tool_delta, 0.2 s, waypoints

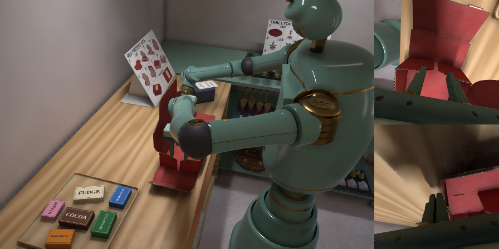R 0 759 1155, -23 81 -54, 95 7 -31, 2. L 7 717 845, -1 100 2, -97 -2 26, 42. Base. Camera 1597, 3 56 83, 100 -5 0

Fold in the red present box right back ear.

R495533500508505499504 L501500505500500500502 B500500500
